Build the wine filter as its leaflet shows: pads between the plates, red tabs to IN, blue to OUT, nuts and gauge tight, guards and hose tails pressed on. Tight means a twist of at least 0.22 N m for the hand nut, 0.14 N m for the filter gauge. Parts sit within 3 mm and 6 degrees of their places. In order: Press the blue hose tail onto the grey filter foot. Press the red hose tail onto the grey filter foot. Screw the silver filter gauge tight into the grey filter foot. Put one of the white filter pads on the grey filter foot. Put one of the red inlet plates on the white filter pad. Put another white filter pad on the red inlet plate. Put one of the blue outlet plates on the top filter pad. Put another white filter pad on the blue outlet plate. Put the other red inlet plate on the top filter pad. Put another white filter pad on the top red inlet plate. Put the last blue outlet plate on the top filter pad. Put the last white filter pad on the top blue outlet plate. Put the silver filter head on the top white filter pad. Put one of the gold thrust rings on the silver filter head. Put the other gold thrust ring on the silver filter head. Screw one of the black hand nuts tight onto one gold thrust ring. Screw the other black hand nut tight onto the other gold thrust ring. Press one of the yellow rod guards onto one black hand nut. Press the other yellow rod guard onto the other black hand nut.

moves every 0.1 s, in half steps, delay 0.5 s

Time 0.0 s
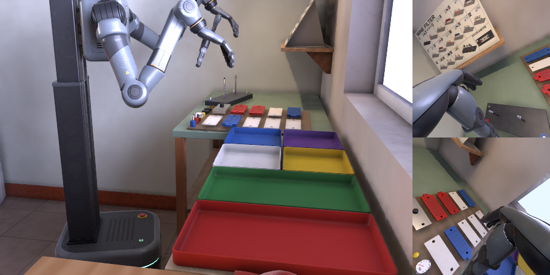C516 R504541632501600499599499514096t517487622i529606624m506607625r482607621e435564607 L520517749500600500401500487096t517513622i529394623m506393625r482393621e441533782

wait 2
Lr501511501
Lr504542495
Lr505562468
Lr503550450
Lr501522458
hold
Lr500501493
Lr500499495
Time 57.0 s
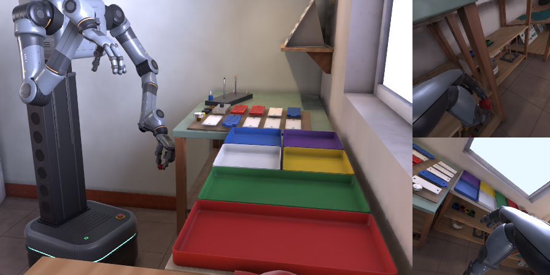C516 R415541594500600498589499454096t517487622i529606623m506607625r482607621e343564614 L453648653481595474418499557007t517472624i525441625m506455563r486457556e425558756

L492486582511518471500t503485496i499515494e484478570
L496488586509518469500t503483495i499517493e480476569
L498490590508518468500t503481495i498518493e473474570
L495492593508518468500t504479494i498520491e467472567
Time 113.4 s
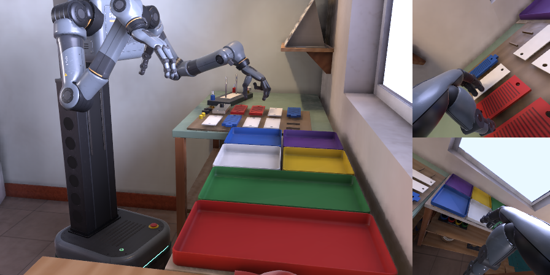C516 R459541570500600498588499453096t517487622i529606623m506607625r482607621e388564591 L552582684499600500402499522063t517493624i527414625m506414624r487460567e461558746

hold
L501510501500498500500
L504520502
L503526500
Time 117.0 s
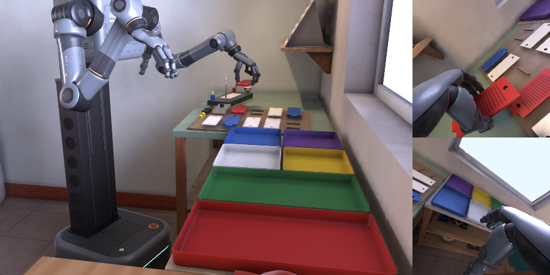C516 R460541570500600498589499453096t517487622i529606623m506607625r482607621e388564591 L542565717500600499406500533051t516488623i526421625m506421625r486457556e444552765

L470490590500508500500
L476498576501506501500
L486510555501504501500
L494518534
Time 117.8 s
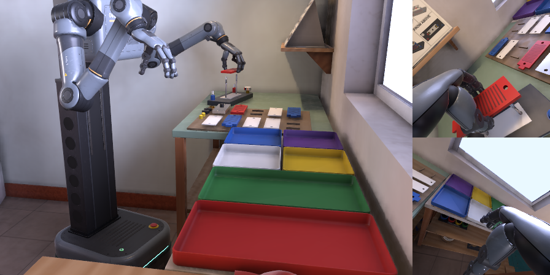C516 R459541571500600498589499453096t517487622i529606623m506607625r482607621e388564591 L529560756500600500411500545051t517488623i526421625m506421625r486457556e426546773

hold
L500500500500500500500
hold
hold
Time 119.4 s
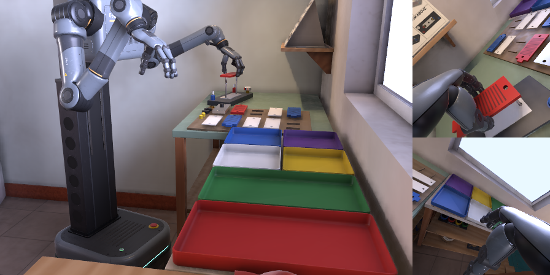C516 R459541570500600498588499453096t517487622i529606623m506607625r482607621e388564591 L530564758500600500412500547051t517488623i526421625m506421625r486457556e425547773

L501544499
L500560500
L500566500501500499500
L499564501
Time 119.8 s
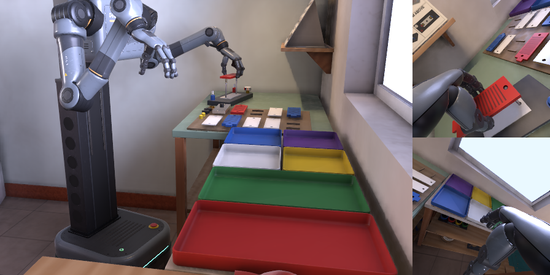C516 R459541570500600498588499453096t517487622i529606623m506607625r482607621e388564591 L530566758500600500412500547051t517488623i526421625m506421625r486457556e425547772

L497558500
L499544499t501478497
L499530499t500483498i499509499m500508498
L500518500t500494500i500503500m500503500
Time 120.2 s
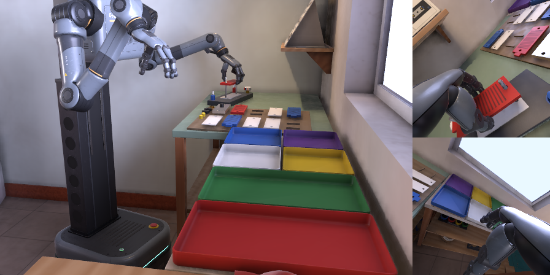C516 R459541571500600498588499453096t517487622i529606623m506607625r482607621e388564591 L530577758500600500412500547051t518488623i526421625m506421625r486457556e423549770

L500512500t501500500i500499500m500499500
L500506500t501501500i500498500m500499500
Lt500501500i500498500m500498500
L500500500t500502500i500498500m500498500
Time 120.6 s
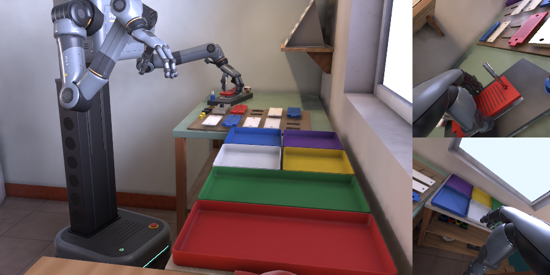C516 R459541571500600498588499453096t517487622i529606623m506607625r482607621e388564591 L530587757500600500412500547051t517488623i526421625m506421625r486457556e421551767

Lt500505500i501495500m500494500r500501502
Lt500508500i501491500m500490500r500501505
Lt500506500r500501505
Lm500494500r500501505
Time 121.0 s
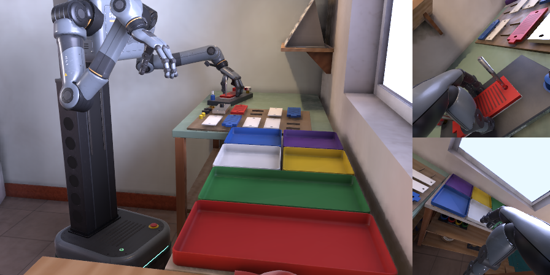C516 R459541570500600498588499453096t517487622i529606623m506607625r482607621e388564591 L530589758501600500412500547055t518490624i527419625m506419625r486457556e421552767

L500498500t499500500m500498500r500501505
L499484499m500500499r500501504
L502470496m500501500r500501503
L515466481m500501500
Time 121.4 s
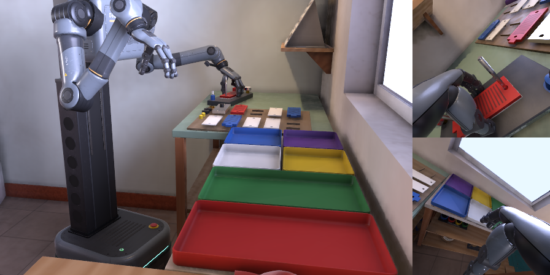C516 R459541570500600498588499453096t517487622i529606623m506607625r482607621e388564591 L530589758501600500412500547071t517497624i527411625m506410625r487458560e421552767

L532470464
L548472443
L558474428501498501500
L561478417
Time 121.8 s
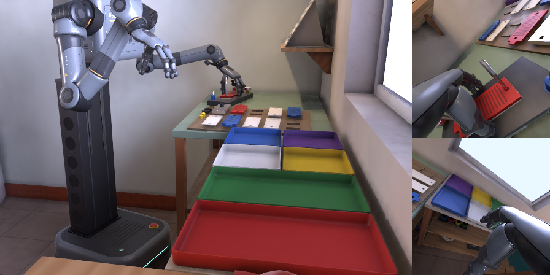C516 R459541571500600498588499453096t517487622i529606623m506607625r482607621e388564591 L530586757500600500412500547072t517497624i528409625m506409624r487459566e421551768

L560482412500498500500
L557486409
L555490407500498500500
L550494405500496500500e569512456
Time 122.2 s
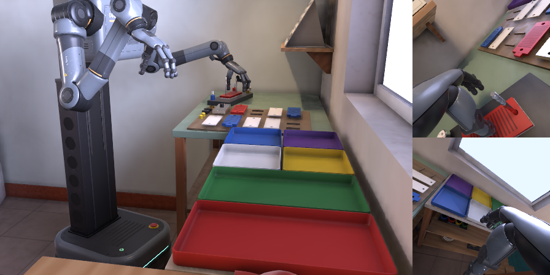C516 R459541571500600498588499453096t517487622i529606623m506607625r482607621e388564591 L539580746500600501412500547072t516497624i528409625m506409625r487460566e432552767

L548494405500496500500
L539496402500496500500
L531498399499496499500t500498500i500502500m500503500
L518502397499496499500i500500499m500501500
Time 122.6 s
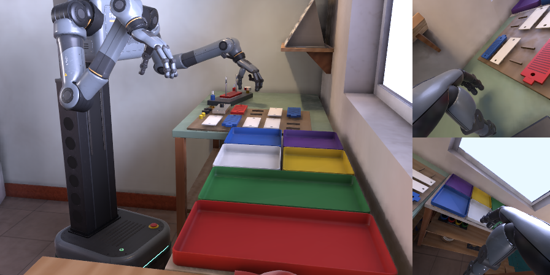C516 R459541571500600498588499453096t517487622i529606623m506607625r482607621e388564591 L552577727499600501411499546072t516497624i528409625m506409625r487460566e448553762

L510502397500496500500t501491500i500503500m500504499r500500499
L500504395500494500500t500497500i500503500m500502500r500500501
L493504394499492499500t500493500i500505500m500504500r500500499
L487508394499492499500t500502500i500501500m500501500r500500501
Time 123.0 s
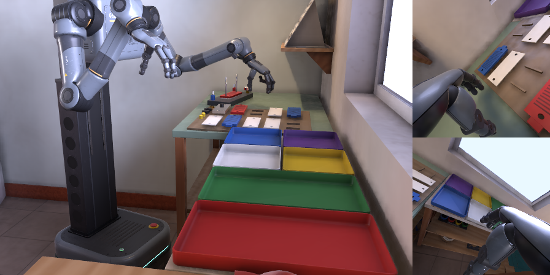C516 R459541570500600498588499453096t517487622i529606623m506607625r482607621e388564591 L560576705498600501410498543071t516497624i528410625m506410625r487460566e461555752

L486510395500492500500
L488510395500492500500m500499500
L491508395499492499500
L495504394499490499500
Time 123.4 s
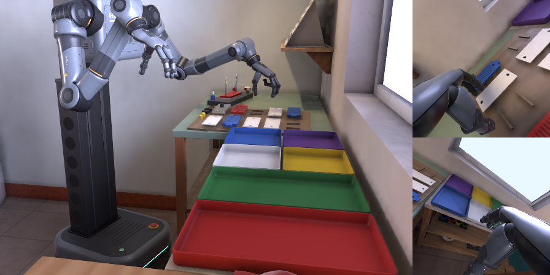C516 R459541570500600498588499453096t517487622i529606623m506607625r482607621e388564590 L561577683498600500408498538061t517491624i527414625m506413625r487460566e468557740

L500502392499488499500
L505504395499488499500
L507510403501490499500
L508514415501492499500
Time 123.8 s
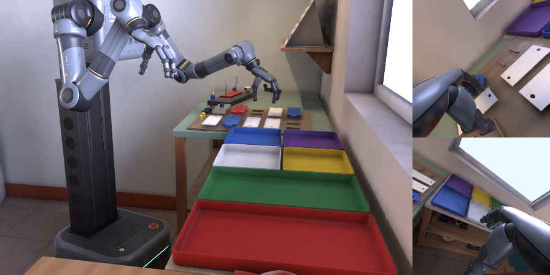C516 R459541570500600498588499453096t517487622i529606623m506607625r482607621e388564590 L559579660498600500405498532063t517493624i527413625m506414624r487460567e471559726

L509518431499494499500
L510522452499496499500
L508524470499498499500e510488485
L505516487e508492500
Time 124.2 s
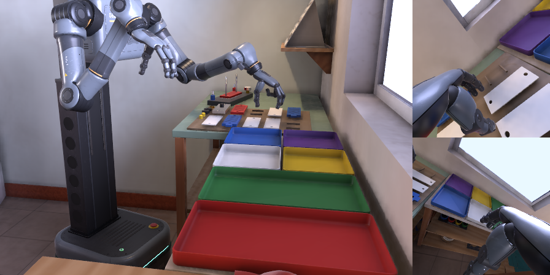C516 R459541570500600498588499453096t517487622i529606623m506607625r482607621e388564590 L560581635499600501403499524063t517493624i527413625m506413624r487460567e476555709

hold
hold
hold
L499510499
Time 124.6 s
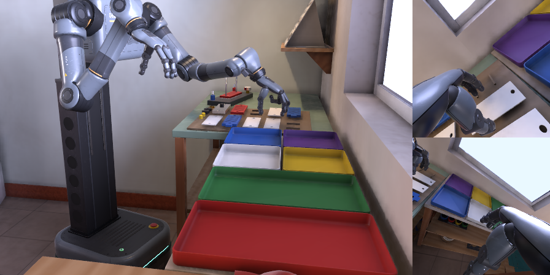C516 R459541570500600498588499453096t517487622i529606623m506607625r482607621e388564590 L562585626499600500402499521063t517493624i527413625m506413624r487460567e479552700

L500520500
L499524501
L500524503
L500522500
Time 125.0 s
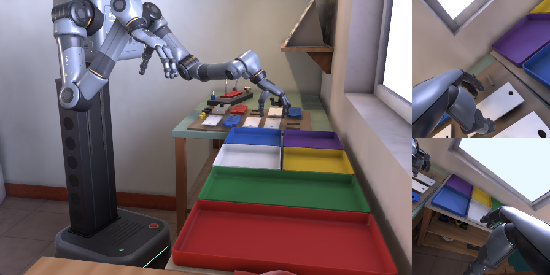C516 R459541570500600498589499453096t517487622i529606623m506607625r482607621e388564591 L562586626500600500402500521063t517493624i527413625m506413624r487460567e479551700

L500518500t500498500i500503500m500503500
L500512500t500495500i500505500m500505500
L501506501m500505500
Lt500496500i500505500m500505500
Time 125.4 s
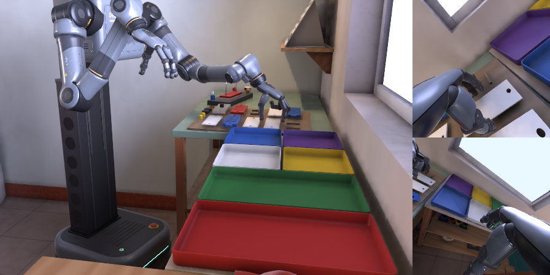C516 R459541570500600498589499453096t517487622i529606623m506607625r482607621e388564591 L562590626499600500402499521063t517493624i527413625m506413624r487460567e478552700

Lt500496500i500505500m500505500
Lt500501500i500501500m500499500
L500498500t500495500i500501500m500501500r500500499
L500486500t500490499i500503500m500504499r500500497
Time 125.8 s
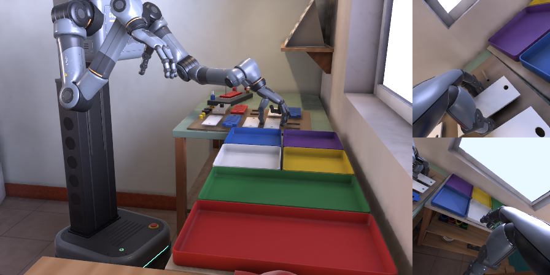C516 R459541570500600498589499453096t517487622i529606623m506607625r482607621e388564591 L562593626499600500402499521056t517490624i527418625m506418624r487460567e478552700

L500474500t501486499i500506500m500507499
L500466500r500500497
L500468500t501486499i499508499m500508499r500500497
L500478500r500500497
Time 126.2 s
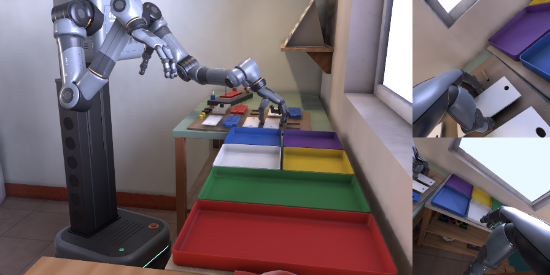C516 R459541570500600498588499453096t517487622i529606623m506607625r482607621e388564591 L562593626499600500402500521054t517490624i527419625m506419625r487460567e478552700

Lr500500497
Lr500500497
hold
L499498501r500499498
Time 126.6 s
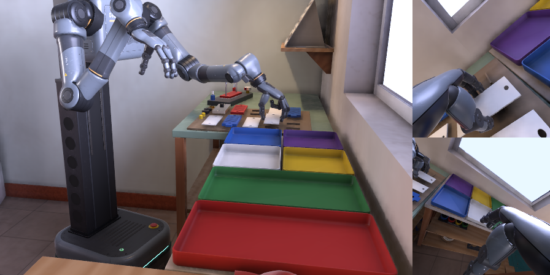C516 R459541570500600498588499453096t517487622i529606623m506607625r482607621e388564591 L562587626500600500402500521051t517488624i527420625m506420625r487460563e479551700

L497484514
L495468530
L490458554500502500500r500499499
L485456575501506501500
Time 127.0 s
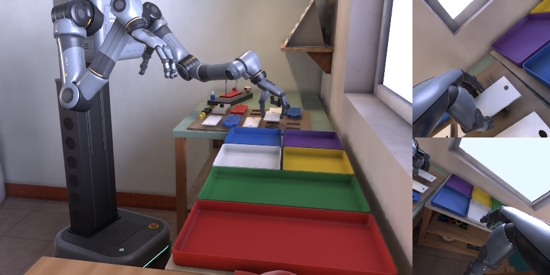C516 R459541570500600498588499453096t517487622i529606623m506607625r482607621e388564591 L562586626500600500402500521051t517488624i527420625m506420625r487460559e479551700

L482464592500508503500
L481472601500508503500e482518580
L481478604501510501500
L481482604501510501500
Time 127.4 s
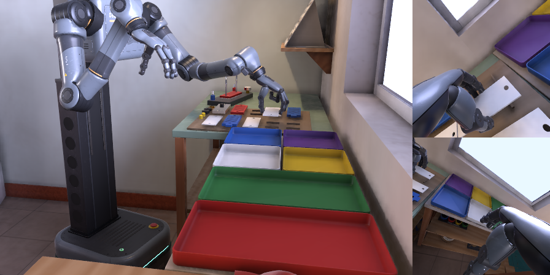C516 R459541570500600498588499453096t517487622i529606623m506607625r482607621e388564591 L561579634500600500402500522051t517488624i527420625m506420625r487458557e478553705

L483486604501510501500
L485488606501508501500
L486490607501508501500
L486490607501508501500
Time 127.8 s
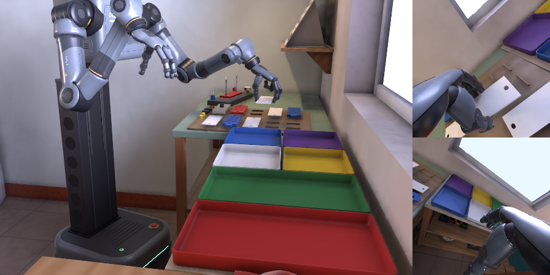C516 R459541570500600498589499453096t517487622i529606623m506607625r482607621e388564591 L557574653499600500404499528051t517488624i527421625m506420625r487458557e474557722

L482486606501508501500
L479484603501508501500
L475484601501506501500
L474486600501506501500
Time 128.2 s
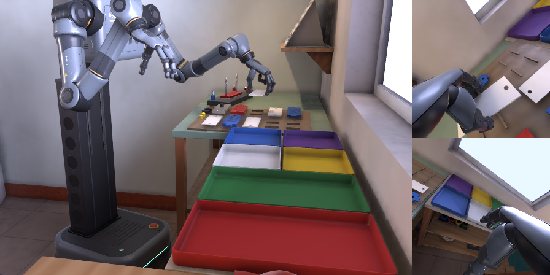C516 R459541570500600498589499453096t517487622i529606623m506607625r482607621e388564591 L553571675499600500406499534051t517488624i527421625m506420625r487458557e466559737

L474486600500506500500
L474484600
L472482601500504500500
L471480603500504500500
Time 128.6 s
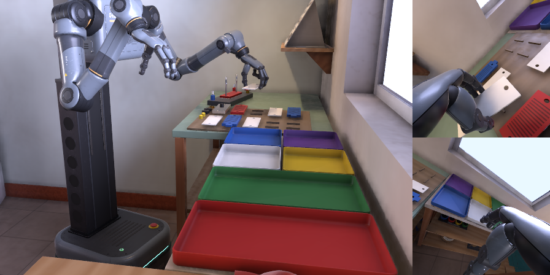C516 R459541570500600498589499453096t517487622i529606623m506607625r482607621e388564591 L549568698499600501408498539051t517488624i527421625m506420625r487458557e457558751

L469482601500504500500
L469486598500504500500
L469486598501504501500
L468486597501504501500
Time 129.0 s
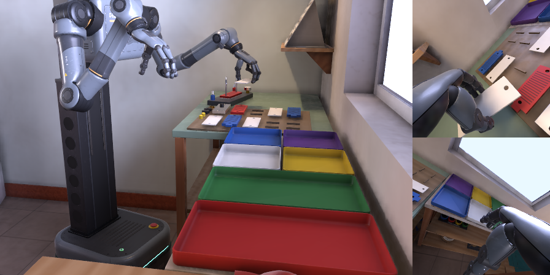C516 R459541570500600498589499453096t517487622i529606623m506607625r482607621e388564591 L543564719499600501410499543051t517488624i527421625m506420625r487458557e446555760

L472492584500502500500
L477500569500502500500
L482508548
L487516529
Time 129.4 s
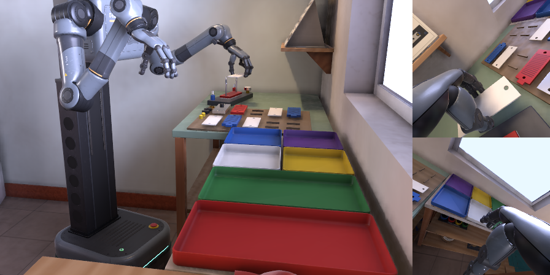C516 R459541570500600498589499453096t517487622i529606623m506607625r482607621e388564591 L536561741500600500411500546051t517488624i527421625m506420625r487458557e436553766

L494516514500500500500
L498512504
hold
L500504500
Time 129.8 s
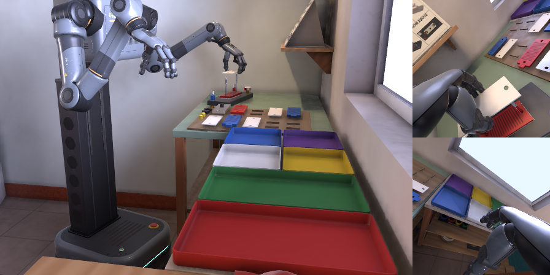C516 R459541571500600498589499453096t517487622i529606623m506607625r482607621e388564591 L531560756500600500412500547051t517488624i527421625m506420625r487458557e430551769

hold
hold
hold
L499500499
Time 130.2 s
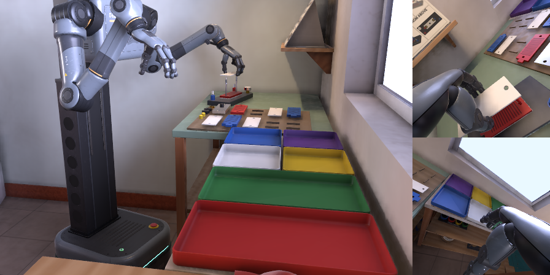C516 R459541570500600498588499453096t517487622i529606623m506607625r482607621e388564591 L530563758500600500412500547051t517488624i527421625m506420625r487458557e428552768

L497502497
L499506499
L499510501
L500514500
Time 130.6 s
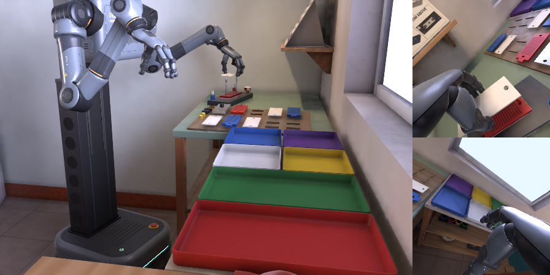C516 R459541570500600498588499453096t517487622i529606623m506607625r482607621e388564591 L530563758500600500412500547051t517488624i527421625m506420625r487458557e428552768

L500514500
L500508500501500499500
hold
hold
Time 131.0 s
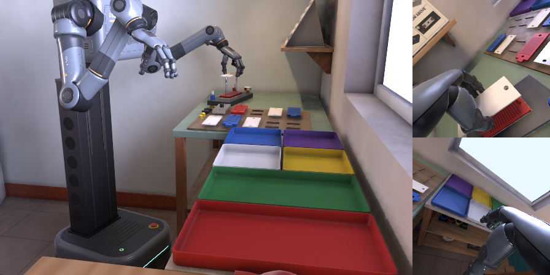C516 R459541570500600498588499453096t517487622i529606623m506607625r482607621e388564591 L530565758500600500412500547051t517488624i527421625m506420625r487458557e427552768

L500518500
L500538500
L500554500
L500560500t502485498r500499499
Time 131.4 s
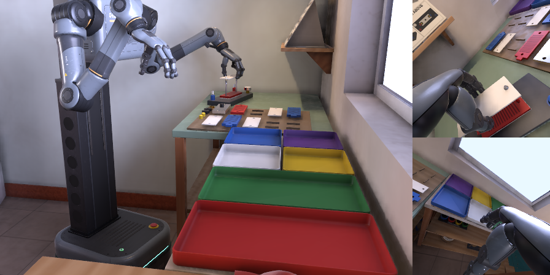C516 R459541570500600498588499453096t517487622i529606623m506607625r482607621e388564591 L530567758501600501412500547051t517488624i527421625m506420625r487458557e427552767

L501558499
L501550499
L500538497
L500526500t501489499i500505500m500505499
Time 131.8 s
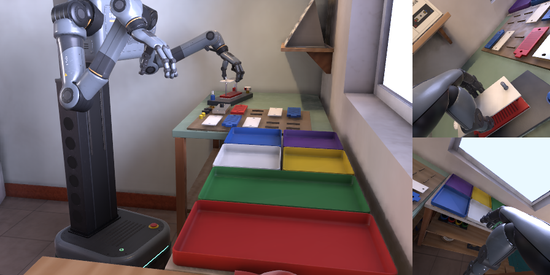C516 R459541570500600498588499453096t517487622i529606623m506607625r482607621e388564591 L530574758500600501412500547051t517488624i527421625m506420625r487458557e425554765

L500518500t500496500i500502500m500502500
L500512500t500501500i500499500m500499500
Lt500501500i500499500m500499500
Lt500501500i500498500m500498500
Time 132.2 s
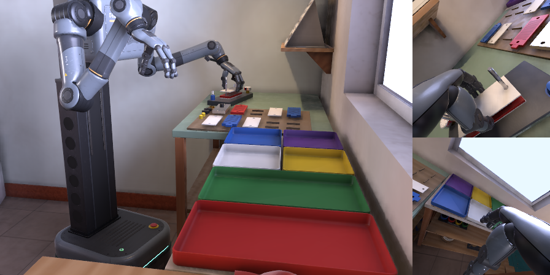C516 R459541570500600498589499453096t517487622i529606623m506607625r482607621e388564591 L530585758500600501412500547051t517488624i527420625m506420625r486457556e423555763

L500500500t500502500i500497500m500497500
Lt500505500i501494500m500494500r500501502
Lt500508500i501492500m500491500r500501505
Lt500506500r500501505
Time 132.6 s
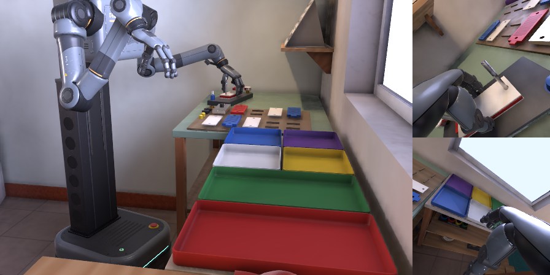C516 R459541570500600498588499453096t517487622i529606623m506607625r482607621e388564591 L530587758500600501412500547055t517490624i527419625m506419625r486457556e423556762

Lt500503500r500501505
L500496500r500501505
L500480500r500501504
L499462499r500501503e507498504
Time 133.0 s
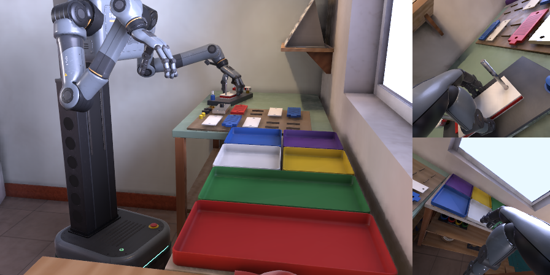C516 R459541570500600498588499453096t517487622i529606623m506607625r482607621e388564591 L530588758501600501412500547066t517495624i527413625m506413625r487458558e423556762

L499440493501500501500e513496507
L502424484
L506416472501500501500
L508418454501498504500
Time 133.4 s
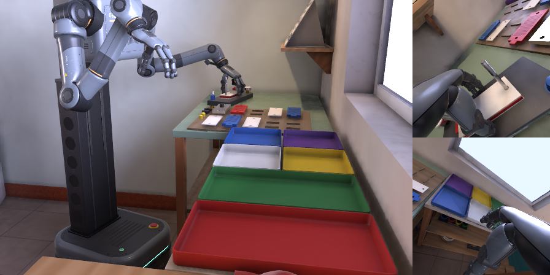C516 R459541570500600498588499453096t517487622i529606623m506607625r482607621e388564591 L530586758501600501412500547072t517498624i528410625m506409625r487459565e423556763

L512430434501498504500
L513448418501500504500
L516470404501498507500
L517486396501498507500
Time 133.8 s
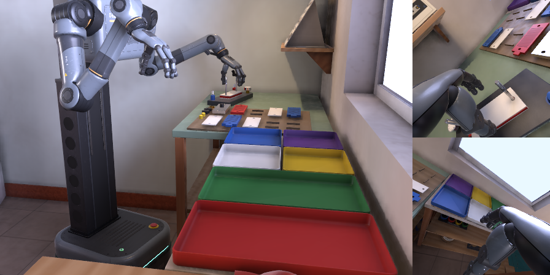C516 R459541570500600498588499453096t517487622i529606623m506607625r482607621e388564591 L530571754500600502412499547072t517498624i528410625m506409625r487460566e427554765

L517498393501498504500
L515506394501498504500
L510512394501498504500
L504516397501498504500t500498500i500502500m500502500
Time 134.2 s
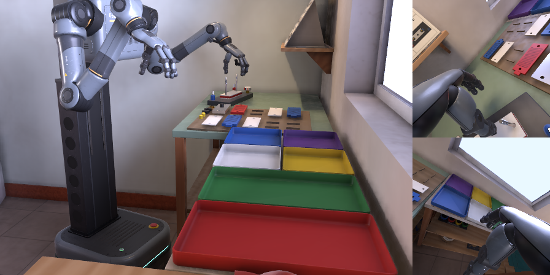C516 R459541570500600498588499453096t517487622i529606623m506607625r482607621e388564591 L533559737496600503411495546072t517498624i528410625m506409625r487460566e437553766

L500522398501496504500t500496500i500501500
L497526398500496503500t500498500i500501500
L493526397499496501500t500497500i500502500m500502499
L488526398500494500500t499500500i500501500m500501500
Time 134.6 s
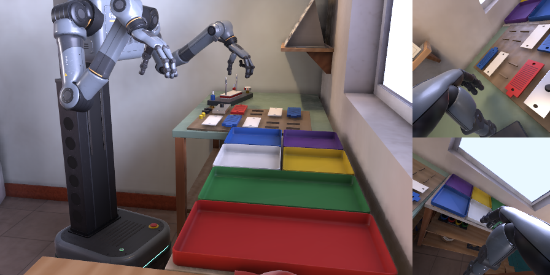C516 R459541570500600498588499453096t517487622i529606623m506607625r482607621e388564591 L536560714492600505411491544072t517498624i528410625m506409625r487460566e449553762

L481528399500494500500t500501500
L476530399499492499500t500499500i500501500m500501500
L474530400499490496500t500496500m500502500
L473528402497490494500t500499500
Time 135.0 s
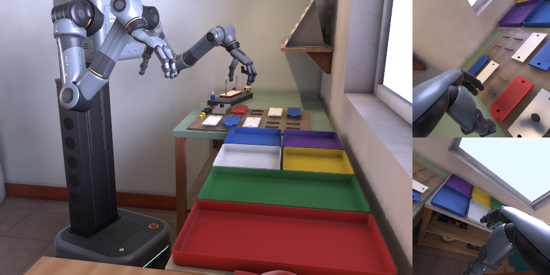C516 R459541570500600498588499453096t517487622i529606623m506607625r482607621e388564591 L535565692489599505410488541067t517495624i527411625m506411625r487460566e458555755

L473526402496488493500t500496500i500502500m500502500
L474522400496486493500t500501500i500501500m500500499
L478522399497488491500t500501500m500499500
L481526402496488490500m500499500
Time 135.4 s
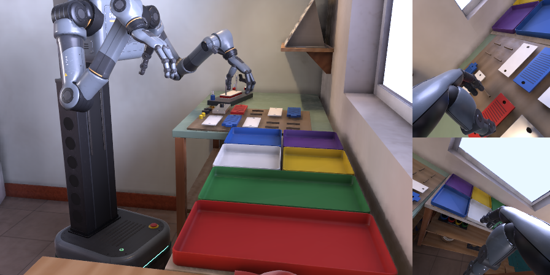C516 R459541570500600498588499453096t517487622i529606623m506607625r482607621e388564590 L531572671490599505407489535065t517494624i527413625m506412625r487460566e462559744

L484532419496490493500
L489534439496492496500
L495530460497496497500
L496524476
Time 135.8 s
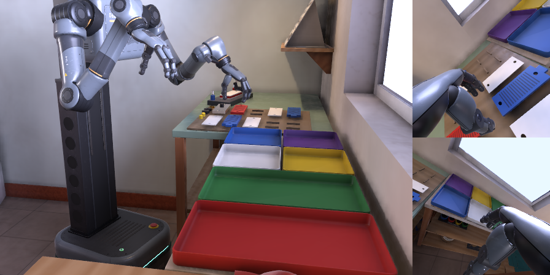C516 R459541570500600498588499453096t517487622i529606623m506607625r482607621e388564590 L526577649495600502404495527063t517493624i527414625m506413624r487460566e464562730

L499514490499500499500
hold
hold
hold
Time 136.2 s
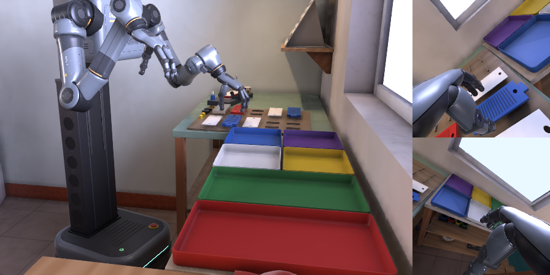C516 R459541570500600498588499453096t517487622i529606623m506607625r482607621e388564590 L524584634499600500402499521064t517493624i527414625m506413624r487460566e464563720

L501510501
L501518501
L501522501
L500522503
